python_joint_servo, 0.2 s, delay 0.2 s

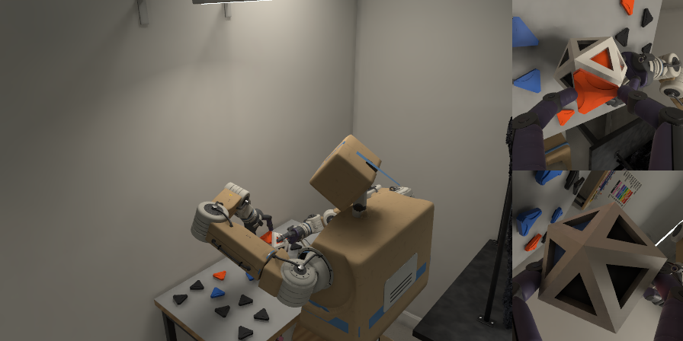R joints 63 45 -95 85 8 44 29, 437 -79 122, 9 100 -2, -56 7 82, 87, tips 0 -52 145, 0 51 146. L joints 112 13 -103 88 -44 23 -86, 435 -34 196, 4 -59 -81, 8 -81 59, 43, tips 0 30 146, 0 -30 146. Torso joints 467. Base. Camera -529 935 1020, 67 -64 -38, -71 -70 -5
right.servo_j([1.104, 0.778, -1.664, 1.484, 0.132, 0.776, 0.504])
right.gripper.move(0.087)
right.move_thumb(0.000, -0.052, 0.145)
right.move_index(0.000, 0.051, 0.146)
left.servo_j([1.953, 0.231, -1.797, 1.530, -0.768, 0.406, -1.508])
left.gripper.move(0.043)
left.move_thumb(0.000, 0.030, 0.146)
left.move_index(0.000, -0.030, 0.146)
torso.move(0.467)
base.move(0.000, 0.000, 0.000)

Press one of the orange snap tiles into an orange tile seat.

right.gripper.move(0.072)
right.move_thumb(0.000, -0.023, 0.143)
right.move_index(0.000, 0.001, 0.135)
left.servo_j([1.922, 0.207, -1.803, 1.498, -0.754, 0.406, -1.513])
left.gripper.move(0.029)
left.move_thumb(0.000, 0.020, 0.144)
left.move_index(0.000, -0.015, 0.143)
